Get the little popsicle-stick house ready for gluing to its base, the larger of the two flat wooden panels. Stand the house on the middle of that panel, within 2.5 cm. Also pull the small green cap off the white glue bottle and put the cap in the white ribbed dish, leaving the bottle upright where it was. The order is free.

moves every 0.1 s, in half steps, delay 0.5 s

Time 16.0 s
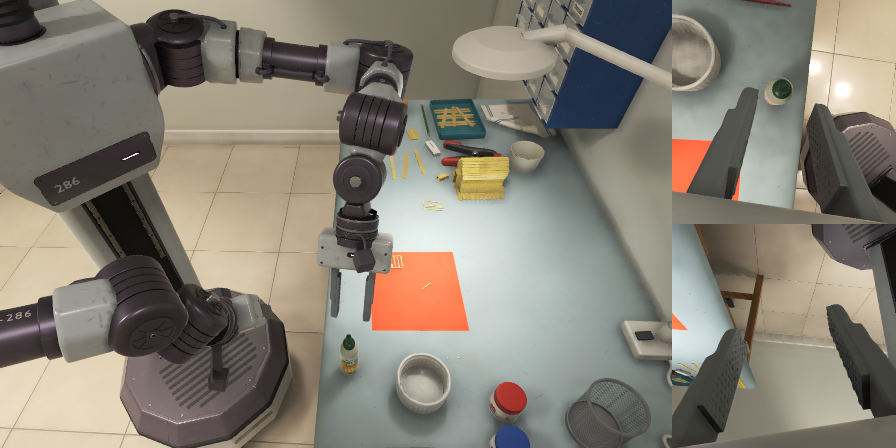C547 R458662345509583556404522484066e396580286 L500652337491586450402499517040e517594432

R578498464548540500500
R573490468543536500500
R557488475535528501500
R539488484523520499500
R519492492513512499500 L497498499
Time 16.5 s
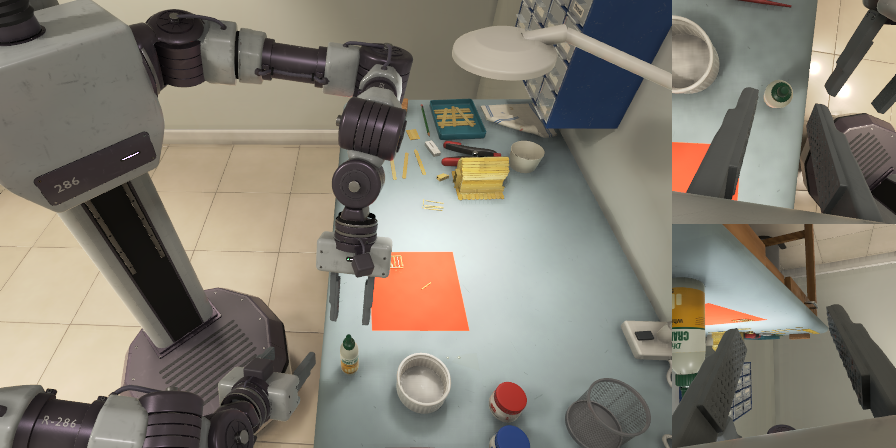C547 R477674335532553579405516527066e396604290 L500653337491586450401500517040e517594431

hold
hold
R498496501
hold
hold
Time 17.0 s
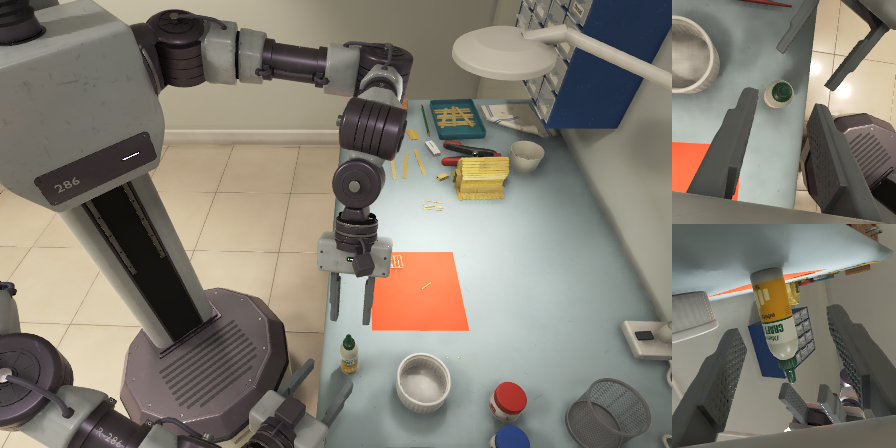C547 R493674327553528581416501554066e404616302 L500653337491586450401500517040e517594431

hold
hold
R494496502
R493494503
R493492503
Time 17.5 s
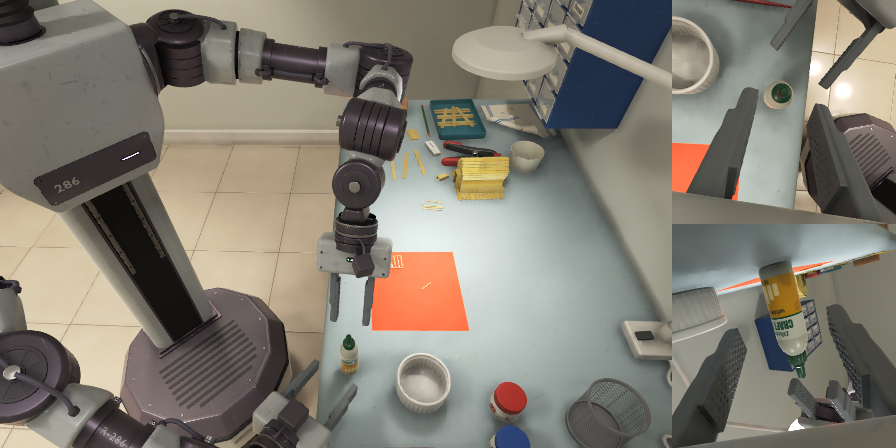C547 R494674327555526580417500556066e404617303 L500653337491586450402500517040e517594431

hold
hold
hold
R508502519500500500492 L496510495502500499488
R520506537 L495524487
R528508553 L494532481
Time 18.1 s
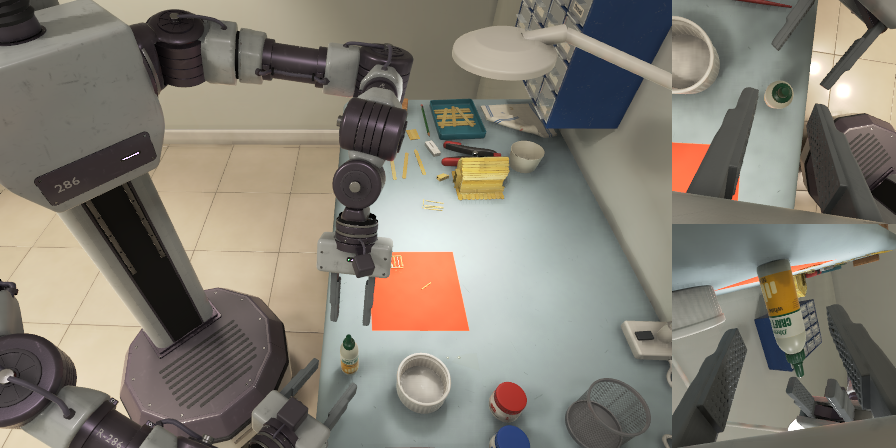C547 R494673327555526580417500556066e403617302 L500653337491586450401500517040e517594431

R531508554 L496532480
R527506550 L495528483
R520506537500500500466 L495522487
R511502521 L495512493
R502500510 L495504498500500500472
